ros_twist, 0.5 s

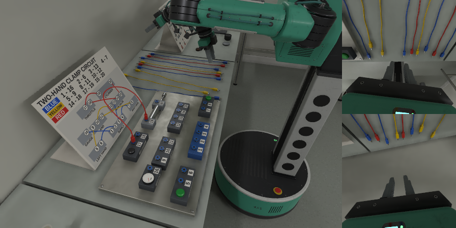R 780 -105 209, 81 1 -59, -1 100 0, 26. L 403 3 136, -33 -3 -95, -15 -98 8, 27. Base. Camera 279 1095 684, 23 -73 -65, -96 -29 -1

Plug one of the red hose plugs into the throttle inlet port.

right_twist: {linear: {x: 0.000, y: 0.000, z: 0.000}, angular: {x: 0.00, y: 0.00, z: 0.00}}
right_gripper: {position: 0.026}
left_twist: {linear: {x: -0.039, y: -0.082, z: -0.064}, angular: {x: 0.14, y: 0.64, z: 0.14}}
left_gripper: {position: 0.034}
cmd_vel: {linear: {x: 0.000, y: 0.000}, angular: {z: 0.000}}
